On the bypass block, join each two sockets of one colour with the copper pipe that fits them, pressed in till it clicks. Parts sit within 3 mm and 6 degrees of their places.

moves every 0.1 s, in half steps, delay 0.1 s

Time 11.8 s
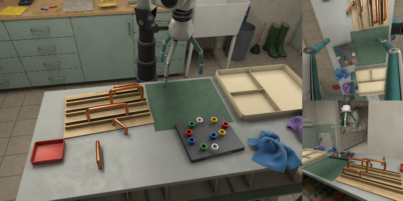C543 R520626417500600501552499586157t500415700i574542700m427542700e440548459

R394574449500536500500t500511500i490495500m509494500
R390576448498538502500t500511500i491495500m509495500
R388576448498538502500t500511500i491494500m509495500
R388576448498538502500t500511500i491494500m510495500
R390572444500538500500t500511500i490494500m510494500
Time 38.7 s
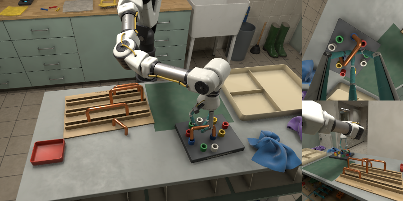C543 R555684403499600500473500596005t500491700i508505698m493504699e478622451

Rt500505498i494496498m506496498
R498494502t500506498i493496498m507496498
R498490502m506496498
R498484502
R498478502t500506498
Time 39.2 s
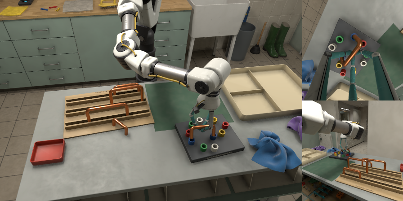C543 R555683403499600500473500596000t500493699i505503698m495503698e478622450

R500476502m506496497
hold
hold
Ri494496498m506496498
hold
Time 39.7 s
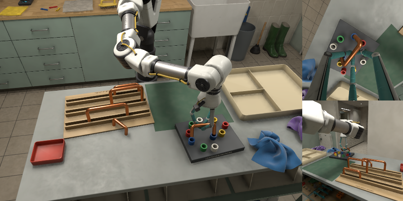C543 R555681402499600500473500596000t500494698i505503698m495503698e479621450

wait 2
R498496502
R498496500
hold
R498496500
hold
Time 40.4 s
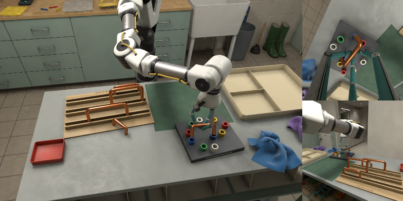C543 R555681402499600500473500596000t500494698i505503699m495503698e479621450

hold
R501498508498494500500
R504500514498488500500
R504504514498488500500
R501506510500492500500
R499506506
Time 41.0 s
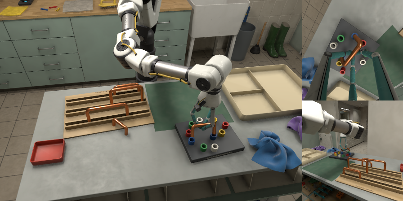C543 R555681403499600499468500595000t500494698i505503699m495503698e478621450

R499508504
R499526504
R499544504
R501540494
R503522479m507496497
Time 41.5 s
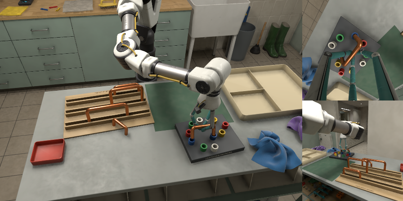C543 R555685403499600500468500595000t500494698i505503699m495503698e478623451

R504502469
R504494467t500499501i500500501m500500501
R501496478t500502501i497498501m502499501
R498500488t500503501m503498501
R498502498t500502499i496498498m503498498
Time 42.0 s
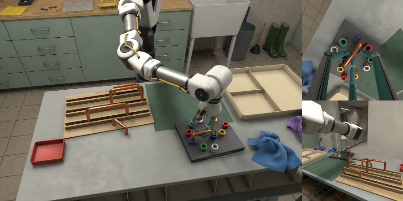C543 R556688398499600500468499595000t500493700i506503700m495503700e482623451

R499504504t500506496i491495495m508495495
hold
Rt500507497i491494496m509495496
Rm509495497
hold
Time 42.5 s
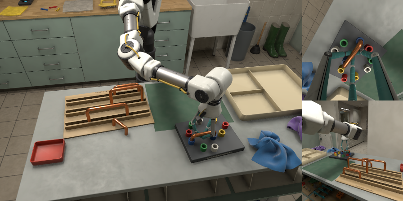C543 R556689398499600500468500595000t500492699i505503700m495502700e482623451

Rt500497501i498499500m503499500
Rt500502499i495497498m504498498
Rt500504499i493496497m507497497
Rt500500499i498499498m502500498
Rt500491501i508505500m492505500
Rt500485501i514508501m486509501
Rt500487501i514508501m487508501
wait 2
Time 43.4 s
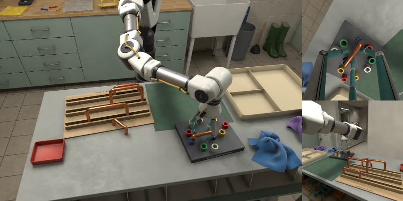C543 R556689398499600500468500595028t500479700i517510700m483510700e482623451

hold
R499492504
R499476504500502500500
R501456506500506500500t500503500i497498500m502498500
R503442506500508498500t500506500i495497500m504497500
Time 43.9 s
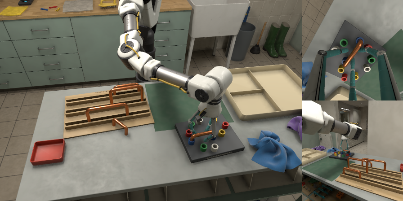C543 R556687398499600500469500595032t500478700i520511700m481511699e482622451

R503440504500510498500i495497500m504498500
R503456504t500506500i495497500m505498500
Rt500506500i495497500m504498500
R499492504t500506500i495497500m504497500
Rt500506500i495497500m504497500
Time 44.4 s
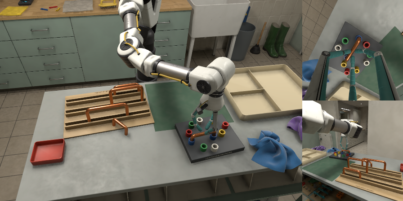C543 R557680398500600500473500596015t500488700i512507700m487507699e482620450

R498500502t500506500i495497500m504498500
R498502502t500506500i495497500m504498500
R500508502t500505500i495497500m504498500
R499514504i495497500m504498500
R499518504i496497499m505497500
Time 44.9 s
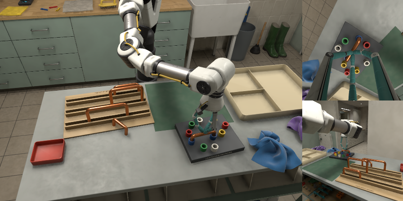C543 R557681398500600500473500596000t500495700i505504701m493504700e483620450

R499522504t500506498i493495497m506496498
R501522504t500520491i476486488m522487488
R500520502500500502500t500534482i459476474m539478475
Rt500534482
Ri459475474m538477475
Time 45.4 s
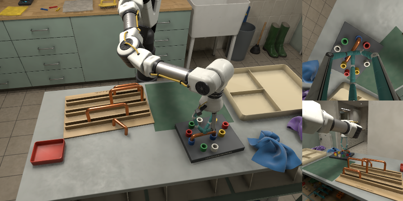C543 R556682398500600500473500596000t500498699i503503699m496503699e483621450

Rt500534482i458474473m539476474
Ri457474472m540476473
R503514504t500535481i456473471m541475472
R503500504t500536480i455473470m542474471
R499486504500498500500t500537480i454472469m544474470
R489474506500486500500t500538479i453471468m545473469
R473466508500474500500t500539478i452471466m546472467
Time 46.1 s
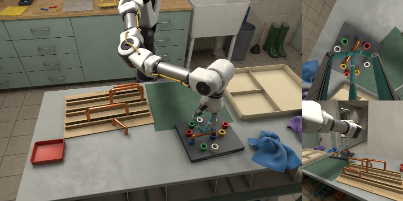C543 R556682398499600500473500596000t500498698i503504699m496504699e483620450

R453466510500462500500i451470464m547472466
R439474510500454500500
R433484513500450500500t500529485i462476476m537478477
R431488515500448500500t500510495i485489492m515490492
R432490517500448500500t500493501i504500500m497501500
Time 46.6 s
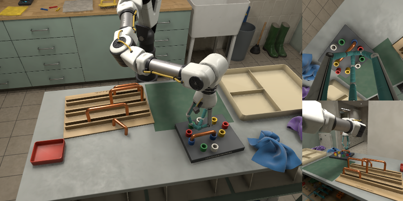C543 R547677399499600499448500586000t500498698i503504699m496503699e471617450

R432490519502448500500t500495501m497501501
R430492517502448500500t500492501i507503501m494504501
R429494515502450500500t500496501i503502501m497502501
R429494513500450500500t500494500i505503500m495503500
R429494513500448500500t500498500i502501500m498501500
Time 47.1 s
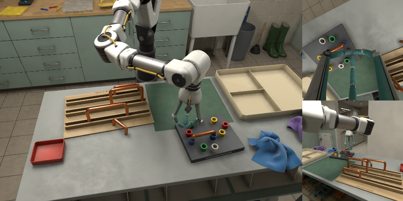C543 R534676402499600499422500563010t500488700i510506700m490506700e456612451

R429494513500448500500t500495500i505503500m495502500
R427494514500448500500t500498500i502501500m498501500
R429494515500450500500t500496500i504502500m496502500
R430494517502450500500t500498500i502501500m498501500
R430496517502448500500t500496500i504502500m496503500
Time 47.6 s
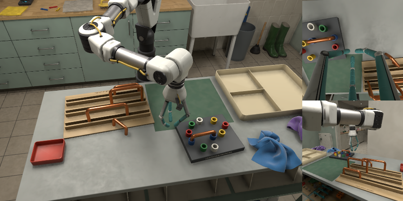C543 R520675404500600499405500533023t500482700i515509700m485509700e442602454

R429496515502448500500t500498500i502501500m498501500
R427496514500448500500t500496500i504502500m496502500
R427494514500450500500t500498500i502501500m498501500
R427492514500450500500t500497500i503502500m497502500
R427492514500448500500
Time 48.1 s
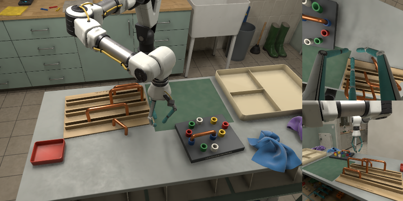C543 R506675407500600499400500498033t500477700i520511700m480511700e432587459

R429494513500448500500
R429496515500448500500
R429498515500448500500
R430498517502448500500
R429500515502450500500e468476530
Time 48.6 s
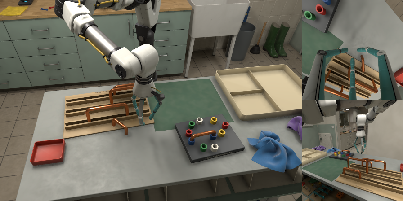C543 R492675410500600499407500464036t500476700i521512700m479512700e425576466

R429500513500450500500
R429502513500450500500
R429502513500448500500
R427506516500448500500
R427510516500450500500
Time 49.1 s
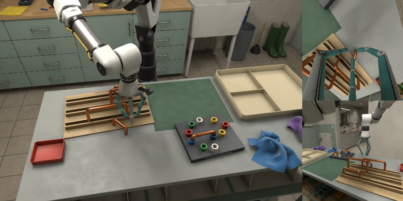C543 R478676412500600499424500435036t500476700i521512700m479512700e418571473

R427516516500464500500
R433522515
R453520512
R473512510
hold
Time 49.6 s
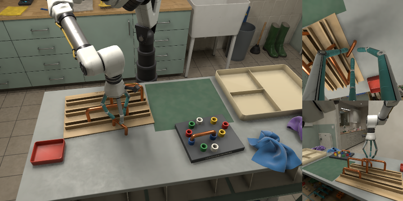C543 R466679414501600499438500421036t500476700i521512700m479512700e414569478

hold
hold
hold
R504522501500498502500
R510544499500496502500
R510554499
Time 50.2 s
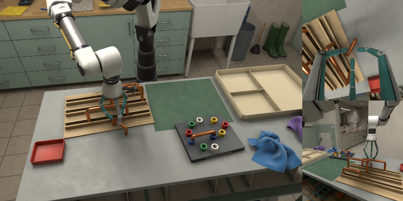C543 R465681414500600499439500421036t500476700i521512700m479512700e415570477

R506548499
R500530502
hold
hold
Rt500504500i497498500m503498500
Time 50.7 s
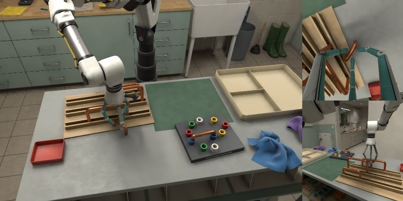C543 R466689414500600499440500420036t500476700i521512700m479512700e416572474

R500498502t500506500i495497500m505497500
Rt500506500i495497500m505497500
Rt500506500i495497500m505497500
Rt500506500i495497500m505497500
Rt500501500i495497500m505497500
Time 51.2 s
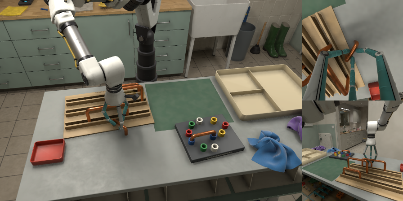C543 R466689414500600499440499420023t500483700i516509700m484509700e416572474

R501496504t500500499i494496499m500500499
R501490504i494496499
R501480504i494496499
R500466502t500504499i498497499m503498500
R500452502t500509498i494495497m509495498
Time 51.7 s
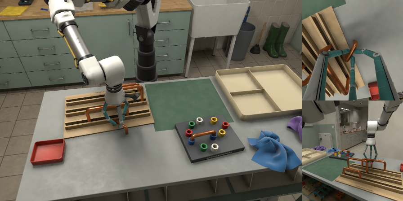C543 R466688414500600499440499420017t500482700i509506700m485509699e416571475

R500442502t500508498i493496497m510494497
R500442502t500506498i493496497m507495497
R500454502t500498501i502502502m498501502
Rt500500502i500500502m500500502
Ri499500502
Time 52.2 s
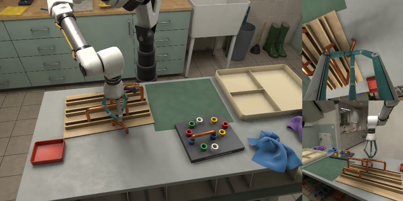C543 R466678414500600499440499420004t500490698i505503698m492504699e414568478

Rt500504501i497498501m503498501
Rt500505500m504498500
Rt500506500m505498500
R500498502500498500500t500502499i496498498m502499499
R498502500500492500500t500496499i501501499m498501499
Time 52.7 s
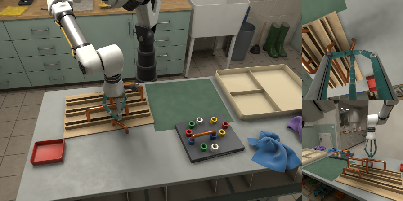C543 R466678414500600499440499420000t500494701i505503701m494503701e414568478

R498504498500486500500t500488499i510506499m490506499e499520492
R496508499500480500500t500484500i516509500m486508500
R498508498500480498500t500488500i514508500m488507500
R498506500500484500500
hold
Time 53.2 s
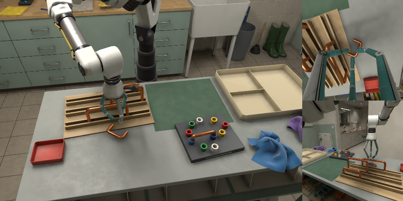C543 R466679413500600500448500415034t500476700i520512700m480512700e414570477

hold
hold
hold
hold
R492516489500492498500t500501499i498498499m502499499
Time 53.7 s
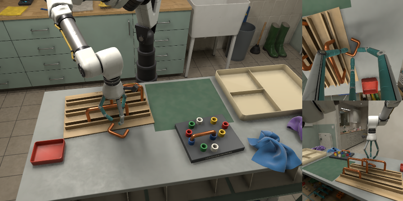C543 R465680413500600500450500413036t500476700i521512700m479512700e414570477

R485534478500482498500t500506499i492495498m507496498
R480556468498478498500t500502500i498499500m502499500
R482568468498478500500t500503499i495497499m505498499
R489574477t500498501i503502501m498501501
R494574489m498501501
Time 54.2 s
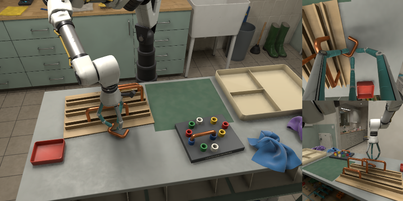C543 R463687409501600499459500409026t500480699i516509699m483510699e415574474

R498562498
R501548504
R501528504
hold
hold
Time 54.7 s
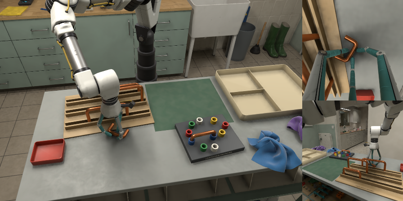C543 R462699407501600499462499407031t500478700i519511700m481511699e418579470

Rt500503500i497499500m502499500
Rt500506500i496497500m504498500
Ri496497500m504498500
Rt500506500i496497500m504498500
Rt500501500i495497500m504497500
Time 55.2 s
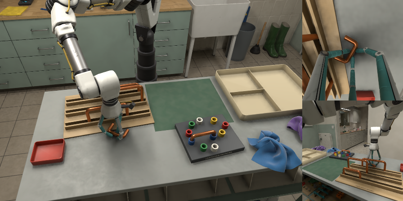C543 R462700407500600499462499408023t500483700i516509700m485509699e418579470

Ri495497500m504497500
Ri494496499m505497500
Ri494496499m505497499
Ri494496499m505497499
Rm505496499
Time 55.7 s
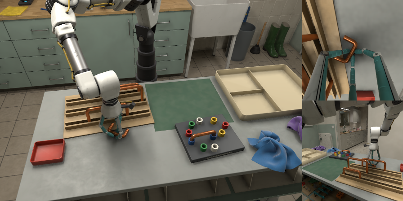C543 R462700407501600499462499408014t500482700i509506700m490506700e418579470

Ri495496499
Ri495496499m504497500
Ri495496499m505497499
Rt500503499i498498499m502498499
Rt500510497i491494496m509494496
R500494502t500517494i483489491m517489491
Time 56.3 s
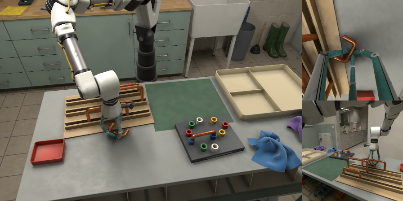C543 R462699407501600499462499408010t500481700i506505700m494505700e418579470

R498492502t500521492i477485488m522486488
R498486502
R498480502i479486489
R501470504t500518494
R501458504
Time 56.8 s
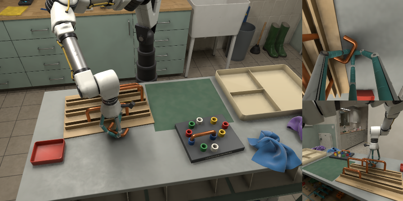C543 R462698407501600499462499408005t500485699i504504699m496504699e418578471

R501442504
R500434502
R500446502
R500466502
hold
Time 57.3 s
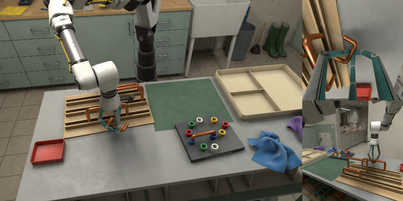C543 R462688407501600499462499408005t500485699i504504699m496504699e416575474

hold
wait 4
R502498502
hold
hold
hold
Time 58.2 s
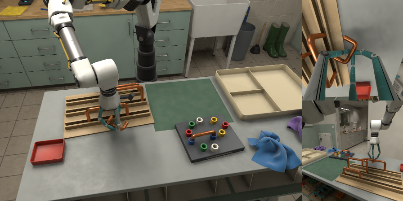C543 R462687407501600499462499408005t500485699i504504699m496504699e416575474

Rm520487490
Rt500511496i488492493m511492494
Rt500500499i505501498m495501498
Rt500492501i516507501m484508501
Rt500491501i517508502m484508502
hold
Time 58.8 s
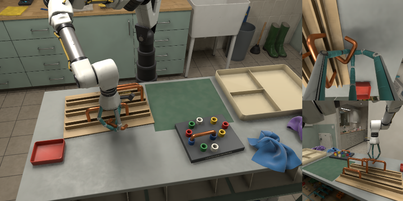C543 R462687407501600499462499408015t500482698i510506698m490506698e416575474

Rt500498500
hold
hold
hold
hold
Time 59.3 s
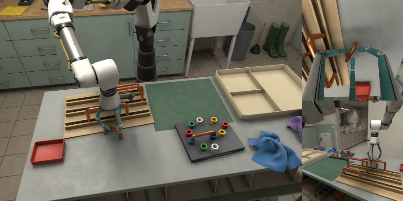C543 R462687407501600499462499408036t500475699i521512700m479512700e416575474

hold
hold
hold
hold
hold
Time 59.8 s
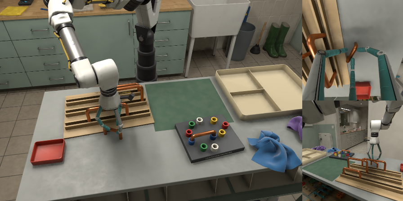C543 R462687407501600499462499408036t500475699i521512700m479512700e416575474

hold
R490498501500494500500
R482498498500490500500
R477504497502490500500
R481510496
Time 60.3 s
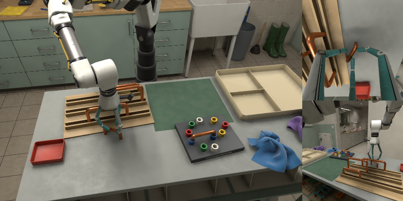C543 R461687406501600499465499406036t500475699i521512700m479512700e415575474

R488518498500496500500
R494520499
R496514501
hold
hold
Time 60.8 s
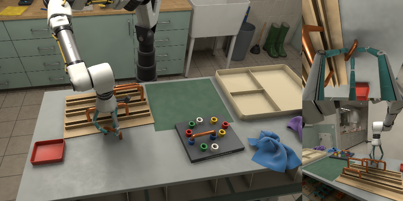C543 R458691406501600499467500406036t500475699i521512700m479512700e416576473

Rt500502500i497498500m503498500
R501498504t500505500i495497500m505497500
Ri495497500
Rt500505500i495497500m505497500
Rt500505500i495497500m505497500
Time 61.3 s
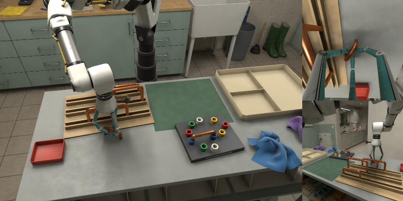C543 R458691406501600499467500406025t500480699i516509700m484509700e416576473

Rt500505500i495497500m505497500
Rt500499500i495497500m505497500
Rt500499500i495497500m505497500
R500496502i494496499m506496499
R500490502i494496499m506496499
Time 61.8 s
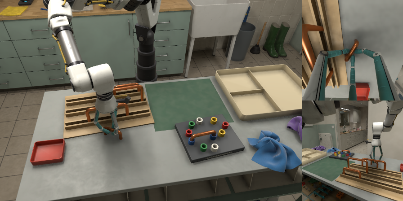C543 R458691406501600499467500406015t500481700i509506700m491506700e416576473

R500480502i494496499m506496499
R501466504e494504503
R499454504t500507498i495497497m505497497
R501446504t500510497i491495496m508495496
R501444504
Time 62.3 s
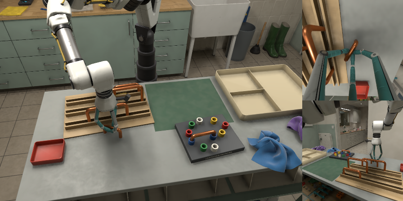C543 R458688406501600499467500406009t500480700i505504700m495504700e415575474

R503458504i492494496m508494496
hold
R500488502
hold
hold
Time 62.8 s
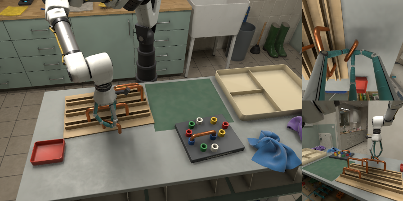C543 R458681406501600499467499406008t500481700i505504699m495504699e414573476

hold
R527480507500508500500
R558464509500516500500
R596458512500526498500
R623464512502532498500
